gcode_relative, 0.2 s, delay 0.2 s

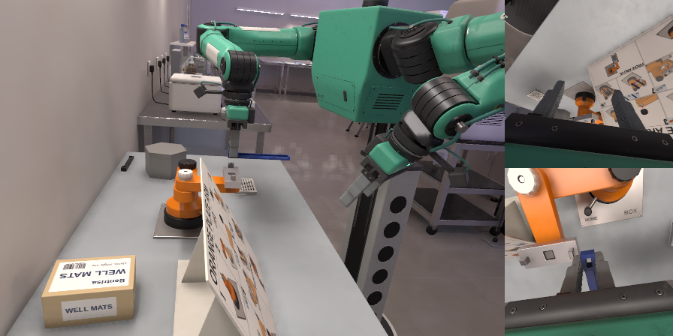R 474 134 246, 0 0 -100, -17 -99 1, 19. L 316 457 266, 23 -44 -87, 88 48 -1, 70. Base. Camera 704 977 515, -30 -89 -34, -95 29 9

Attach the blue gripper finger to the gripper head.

T1 G91 G1 X2.7 Y8.7 Z-1.5 A0.0 B-0.1 C0.0 S0.0
T2 G91 G1 X0.0 Y0.0 Z0.0 A0.0 B0.0 C0.0 S69.6
